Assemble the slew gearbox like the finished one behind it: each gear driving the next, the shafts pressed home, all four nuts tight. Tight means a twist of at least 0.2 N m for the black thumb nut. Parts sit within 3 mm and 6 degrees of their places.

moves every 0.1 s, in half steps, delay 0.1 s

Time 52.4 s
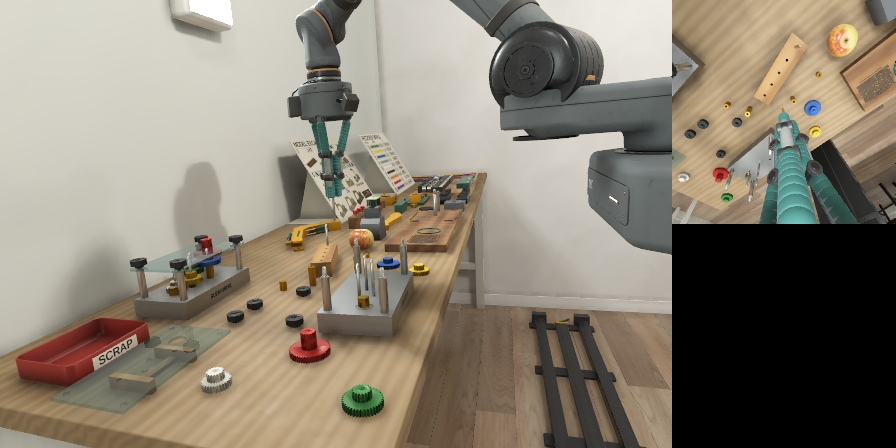C511 R494525461499600501530500595004e532428426

R538498396
R538498396
R536498395
R537502397
R535514401
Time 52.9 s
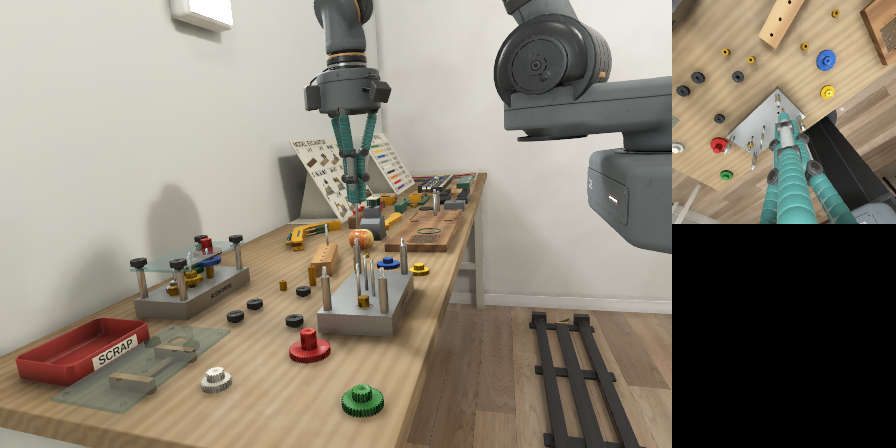C511 R504524433499600501530500595004e542418403

R530530410
R520556442
R508576477
R502568496
R502544501
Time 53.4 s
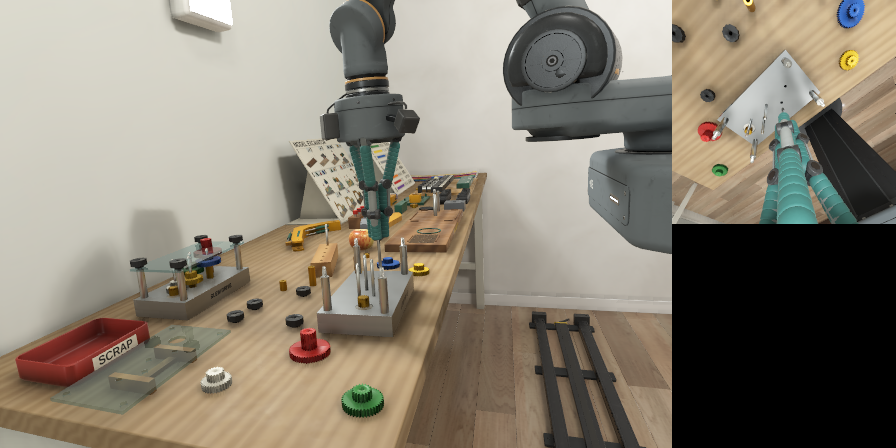C511 R510538417501600500531500595004e541418395

R503518499
R501504498
hold
hold
hold
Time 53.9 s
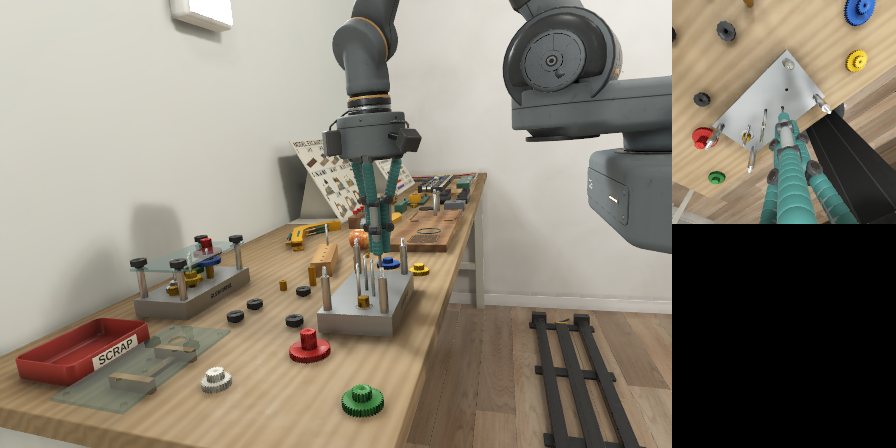C511 R510542417500600500531500595003e537420398

R500500500
R500504500
R500506500
R500508500
R500510500
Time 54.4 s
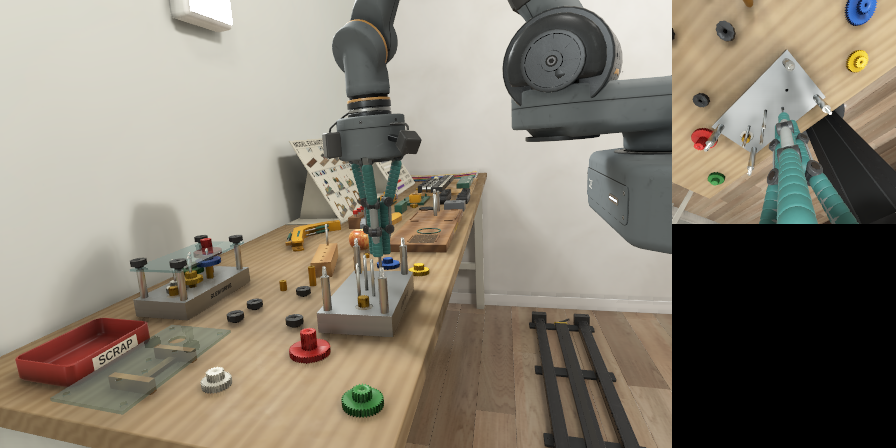C511 R510543417500600500530500595004e537420398

R500510500
hold
hold
hold
R500506500
R500510500
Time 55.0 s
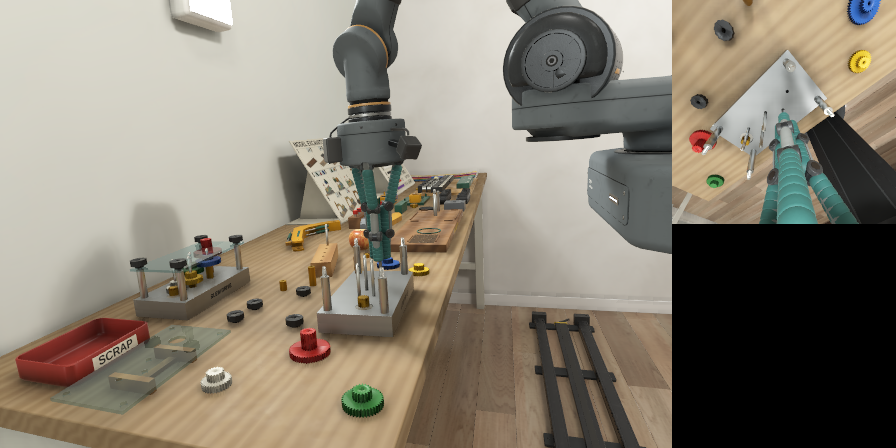C511 R510545417500600500531500595004e535421399

R500514500
R500514500
R500512500
R500512500
R500512500
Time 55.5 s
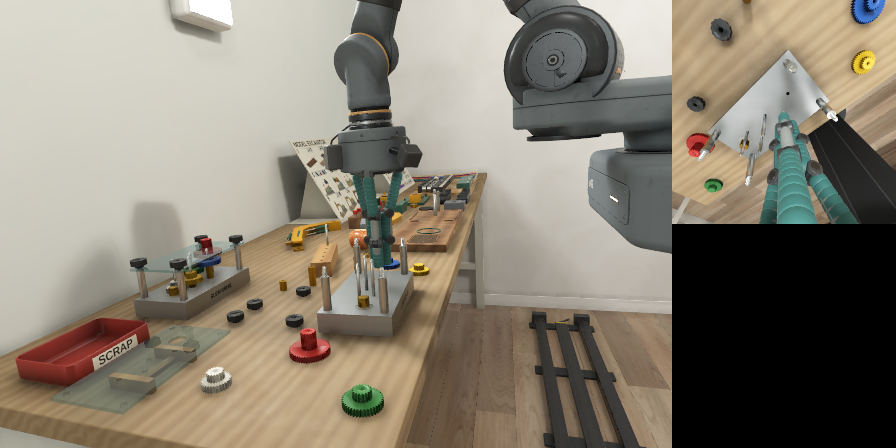C511 R510547417500600500531500595004e534422400

hold
R500506500
R500500500
R500498500
hold
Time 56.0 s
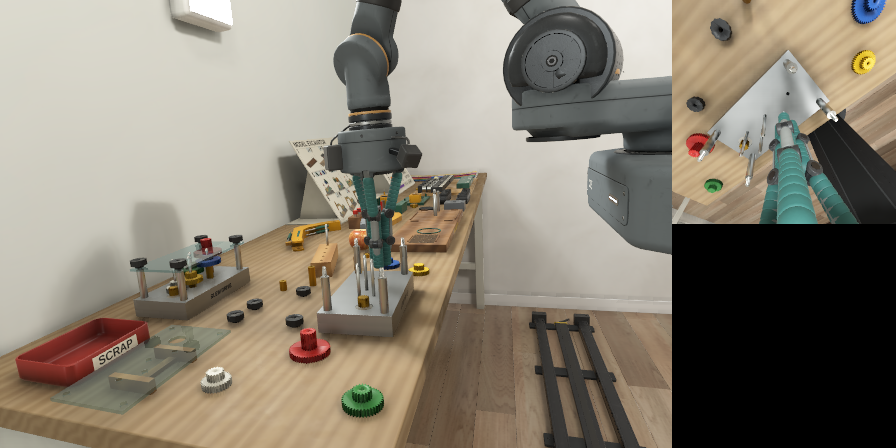C511 R510547417500600500531500595004e534422400

hold
R500498500500500500510
R500498500500500500508
hold
hold
R500490500
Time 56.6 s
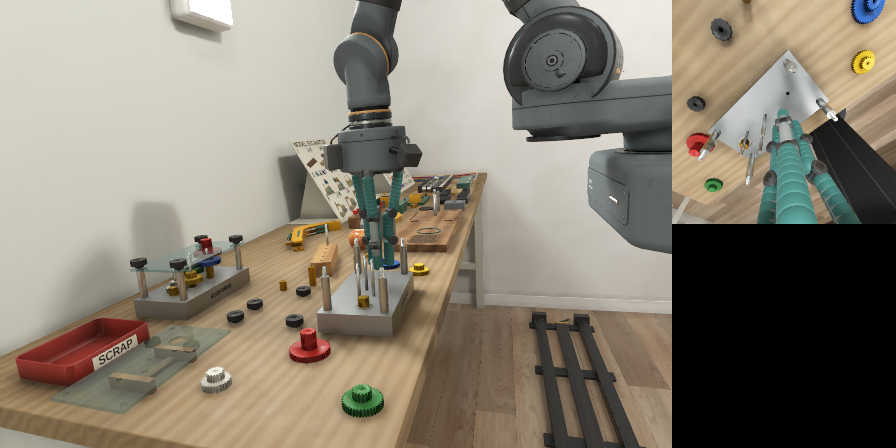C511 R510547417500600500531500595014e534422400

R500472500
R500446500
R499420502
R493422521500500500505
R484448555
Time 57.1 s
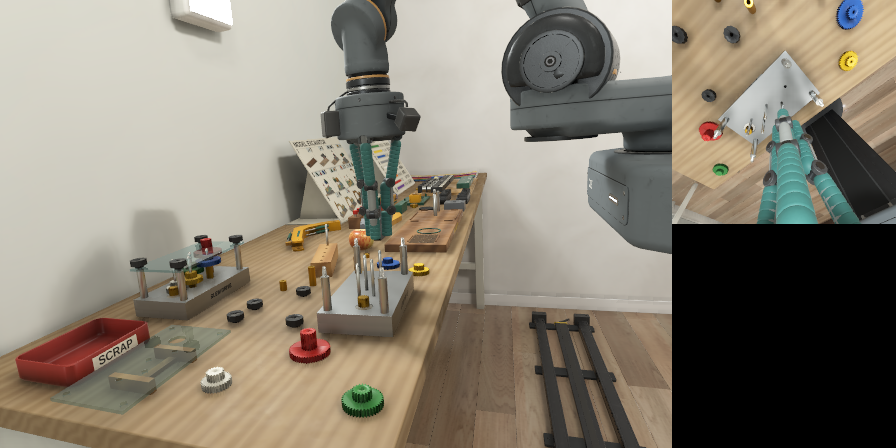C511 R510533417499600500530500595014e542417395

R475480580
R470504593
R469516595
R472520594
R472520594
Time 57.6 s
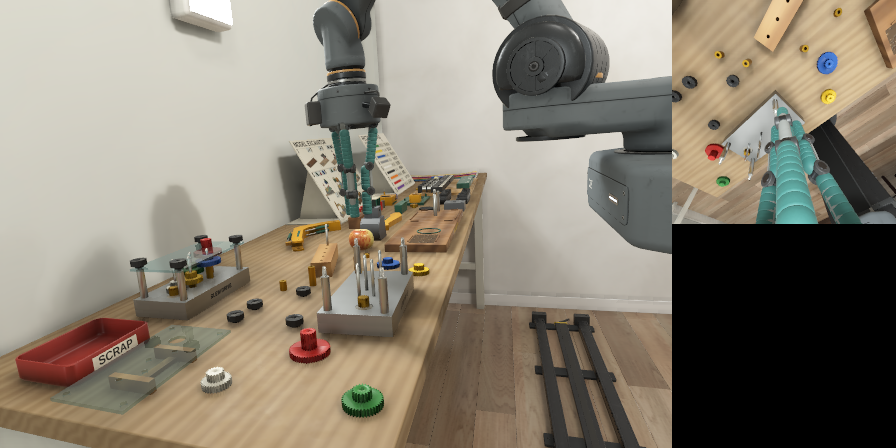C511 R503530440501600500531500595019e539420408

R471518596
R469518595
R469518595
R471520596
R471520596
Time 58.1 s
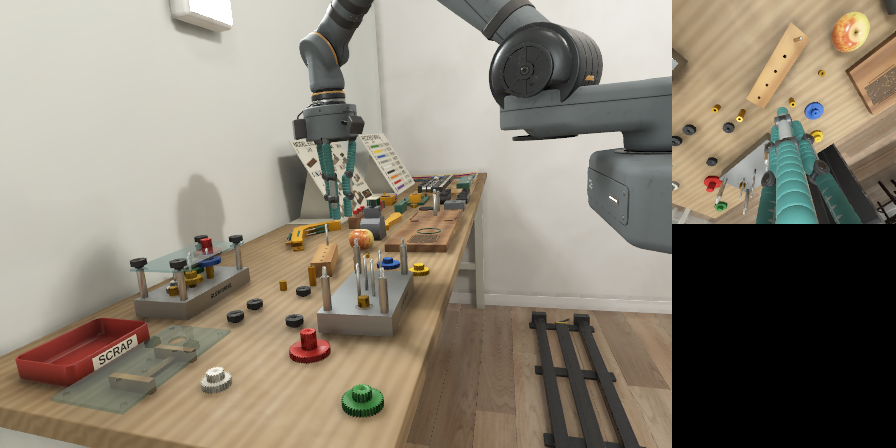C511 R495535466501600499531500595019e530431429

R471518591
R473516583
R480514567
R486510547
R490506527
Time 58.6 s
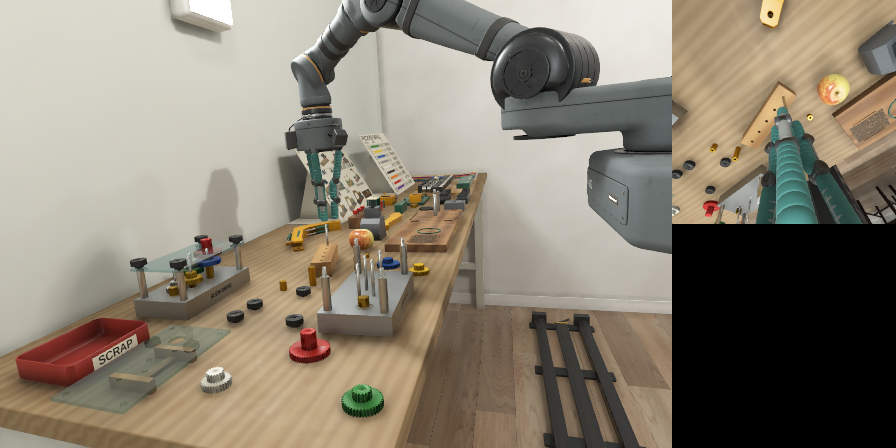C511 R488540488501600499531500595019e526446446

hold
hold
hold
hold
R499510502
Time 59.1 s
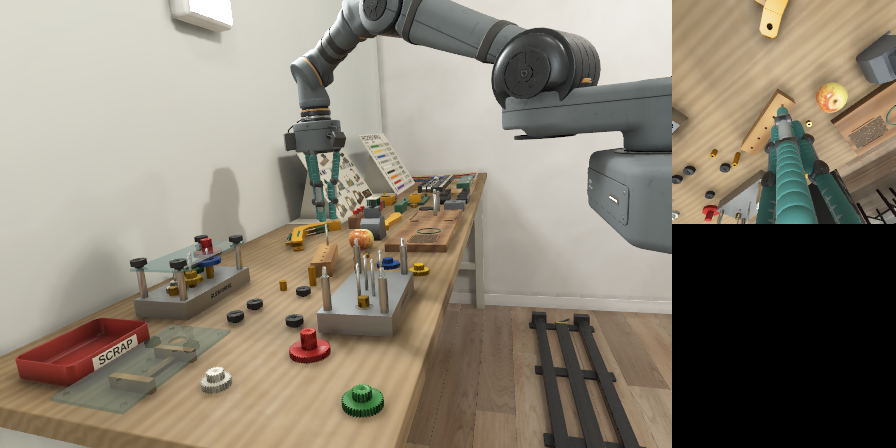C511 R487540490500600500530500595019e525449449

R499520502
R500532500
R500538500
R498530499
R500518500
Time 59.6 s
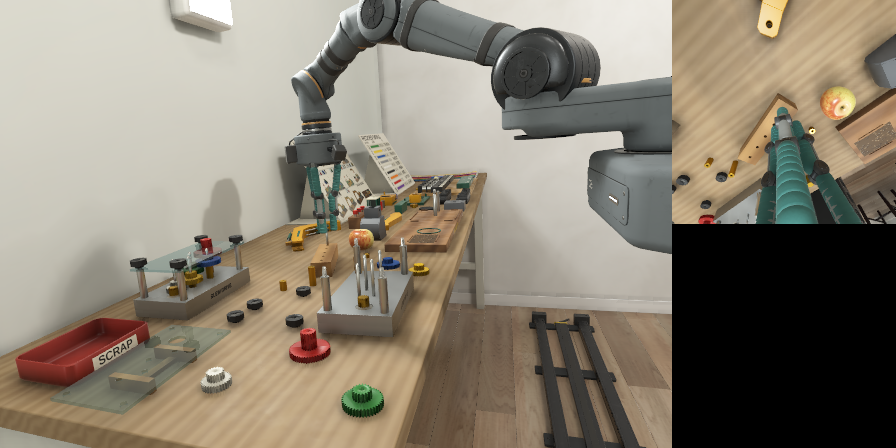C511 R487547490500600500531500595019e524452450

R500508500
hold
hold
R500500500500500500481
hold
hold
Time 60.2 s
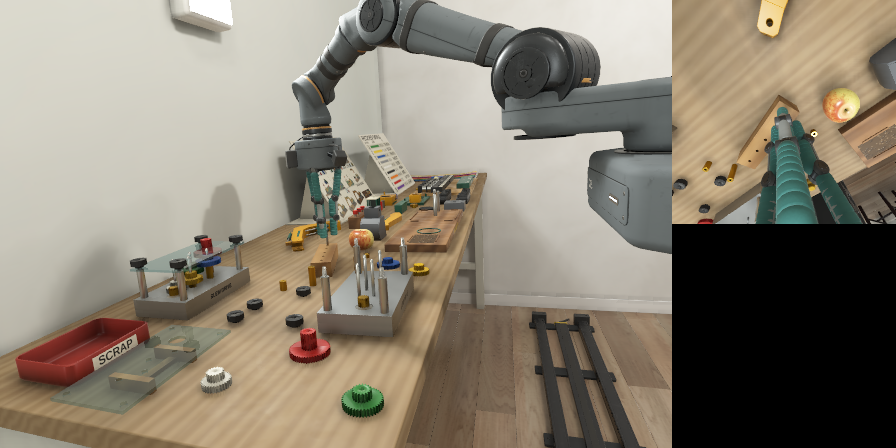C511 R487549490500600500531500595018e524453450

hold
hold
hold
hold
hold
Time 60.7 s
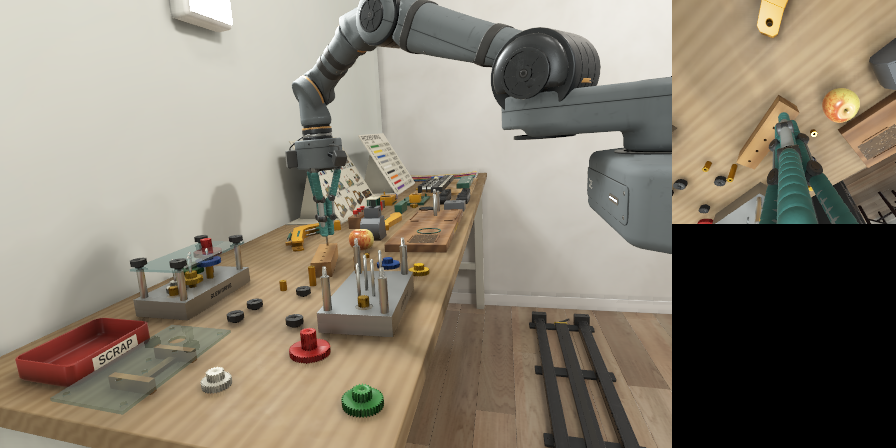C511 R487549490500600500531500595004e524453450

R500476500
R500450500
R503422495
R505410482
R514424453
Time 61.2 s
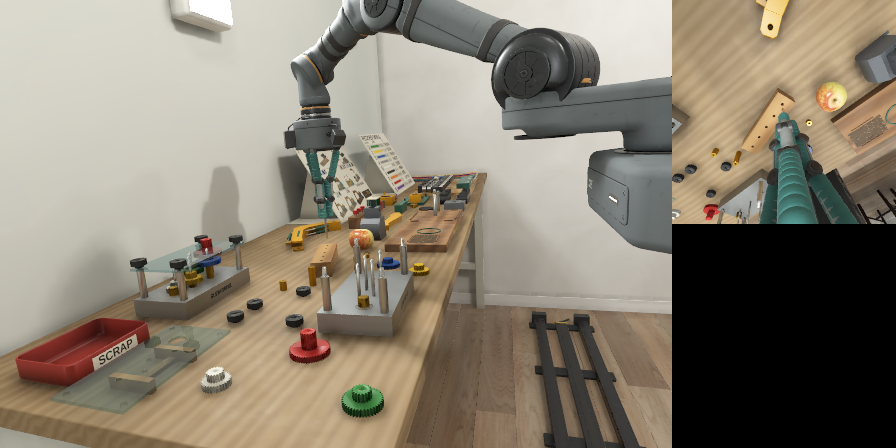C511 R487536489499600501531500595004e526448448

R525450420
R530470402
R532482394e519444415
R534488395
R534488395
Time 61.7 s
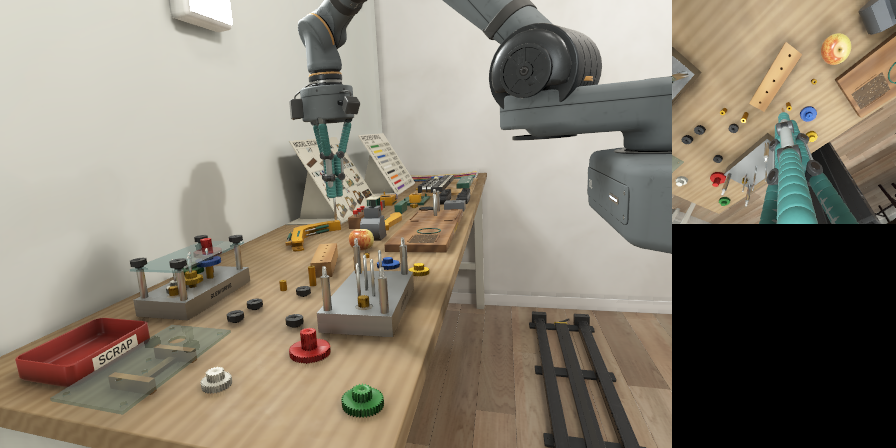C511 R494525466499600501531500595004e532430430

R534486395
R532486394
R532488394
R532494399
R528518410
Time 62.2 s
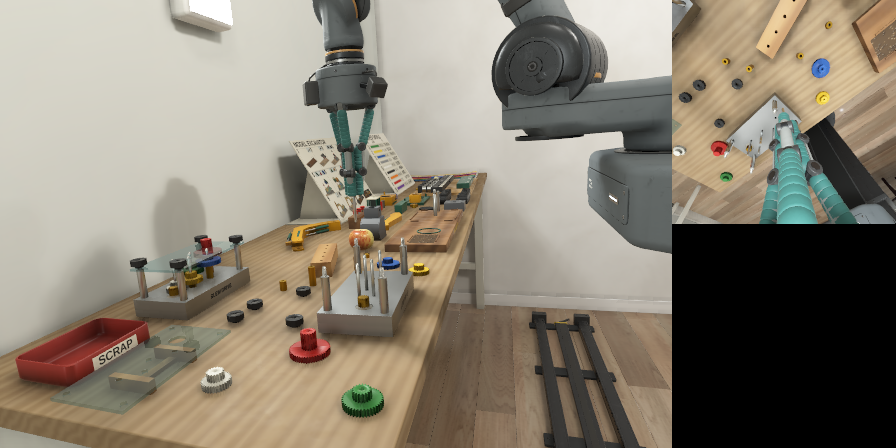C511 R504522438499600501531500595003e542418407

R523548428
R513574459
R503584486
R501568498
R500542500
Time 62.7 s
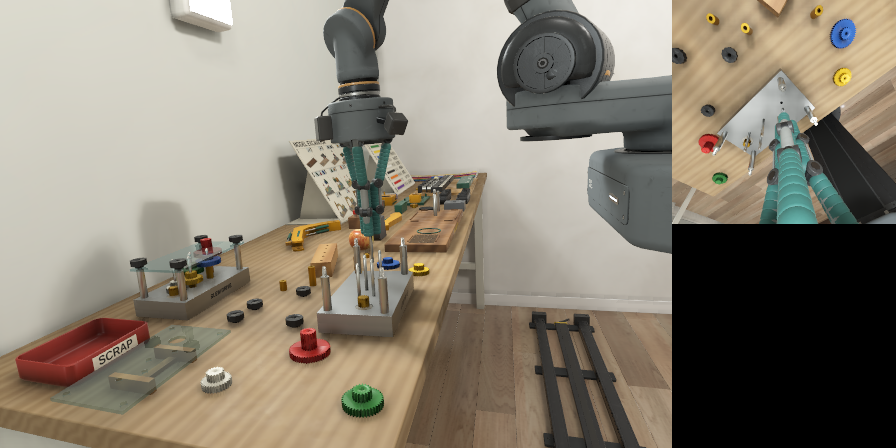C511 R508538425501600500531500595003e539419401

R500518500
R500504500
hold
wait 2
R500502500
R500506500
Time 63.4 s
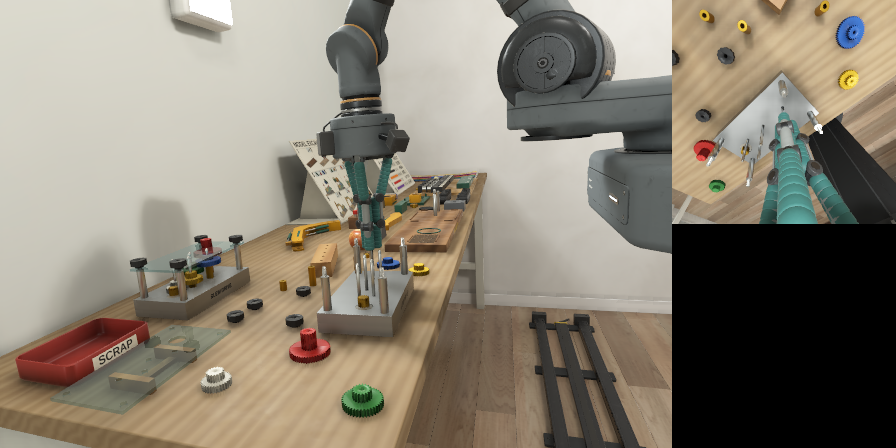C511 R508542425500600500531500595004e536421404

R500508500
R500508500
R500508500
R500506500
hold
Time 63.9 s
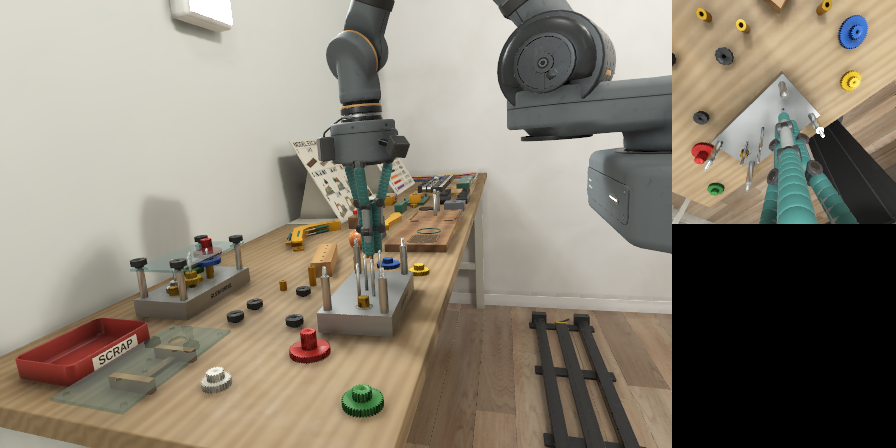C511 R508544425500600500531500595004e534422405

hold
R500506500
R500512500
R500514500
R500514500
R500512500
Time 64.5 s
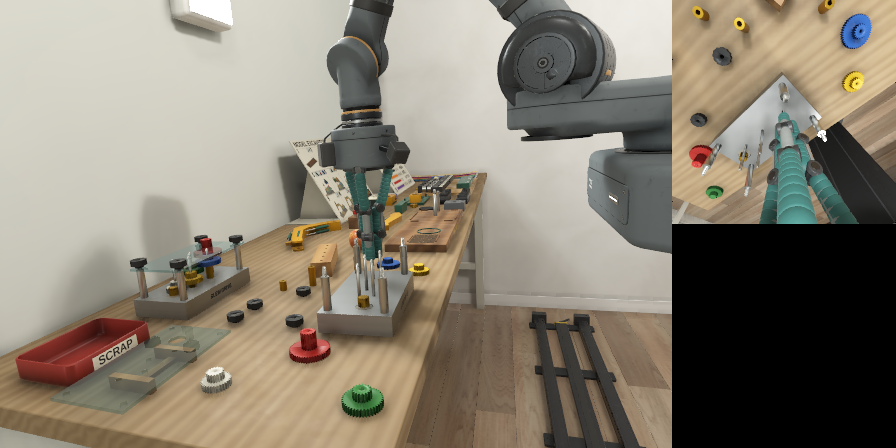C511 R508547425500600500531500595003e533423406

R500512500
hold
hold
R500506500
R500500500
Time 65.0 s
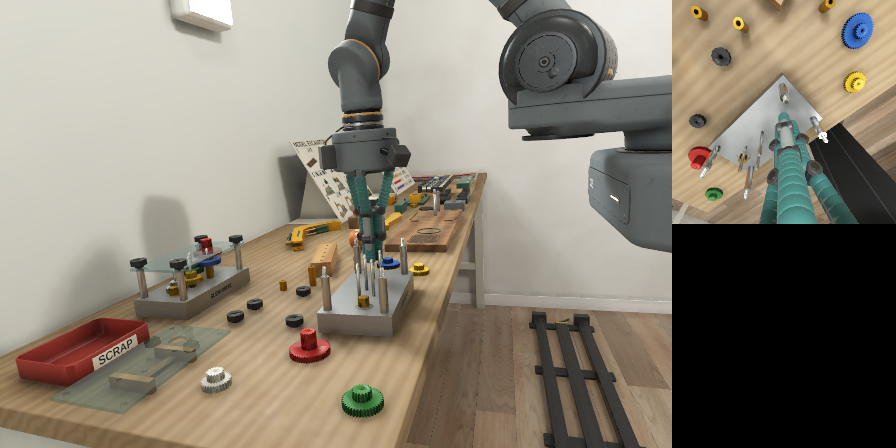C511 R508547425500600500531500595003e532424406

R500498500
hold
hold
R500498500500498500510
R500498500500498500508
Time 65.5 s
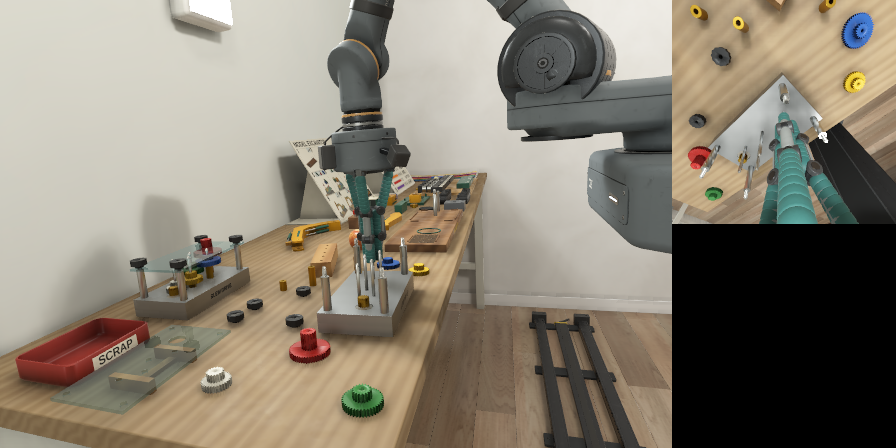C511 R508547425500600500530500595004e532423406

R500498500500500500500
hold
R500490500
R500474500
R500448500
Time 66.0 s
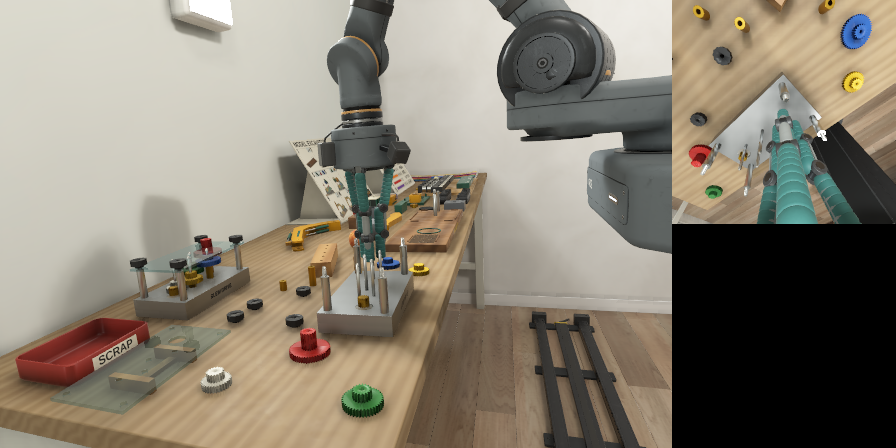C511 R508545425500600500530500595014e533423406

R499422502
R501424519500500500512
R501448548
R500484572
R499518586
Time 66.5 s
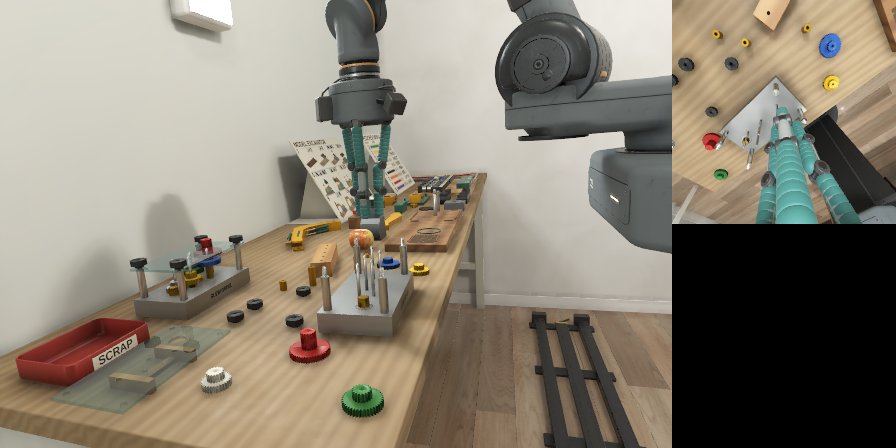C511 R508529432499600501530500595024e543417402

R501538591
R503540592
R503540592
R501540591
R499540590
